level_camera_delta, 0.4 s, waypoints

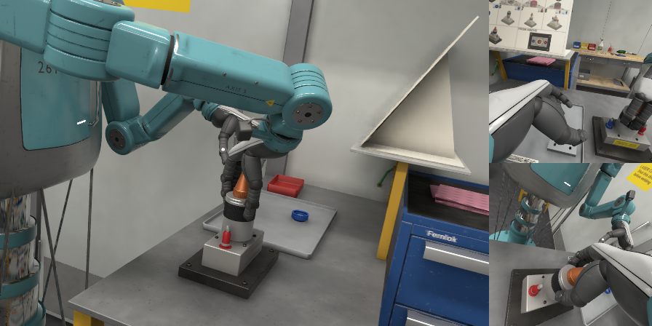R 25 231 666, 0 100 1, -45 -1 89, 44, tips 15 16 124, 24 75 125, 6 75 125. L 25 196 837, 8 69 -72, -99 0 -11, 35, tips 15 -12 124, 15 -81 125, 6 -43 74. Base. Camera 347, 3 23 97, 99 -14 0

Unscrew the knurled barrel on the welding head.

R501500500499483499486t502531492i498483496m499483494 L500500500t500500500i500499500m500499500 B500501500
